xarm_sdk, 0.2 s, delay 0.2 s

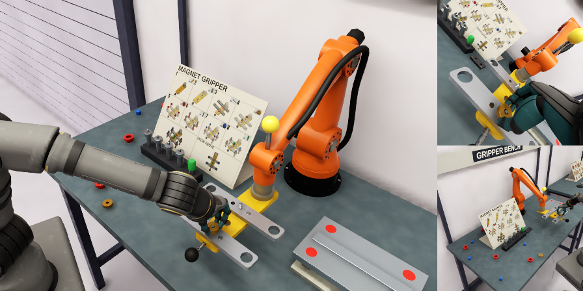R 468 -151 172, 0 0 -100, 95 30 0, 20, tips 12 22 104, 17 56 105, 4 54 105. Base. Camera 204 -597 782, 42 68 -60, 86 -52 1
arm.set_servo_cartesian([467.7, -151.0, 171.5, -179.9, 0.0, 107.5])
arm.set_gripper_position(216)
arm.move_thumb(11.7, 21.9, 104.2)
arm.move_index(17.2, 55.9, 105.5)
arm.move_middle(3.5, 54.0, 104.7)
base.move(0.0, 0.0, 0.0)

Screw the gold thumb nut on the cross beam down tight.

arm.set_servo_cartesian([467.4, -149.8, 171.2, -179.9, 0.1, 73.6])
arm.set_gripper_position(58)
arm.move_thumb(16.4, 43.6, 97.1)
arm.move_index(17.0, 39.7, 100.2)
arm.move_middle(3.6, 49.0, 102.7)
base.move(-0.2, 0.0, 0.0)
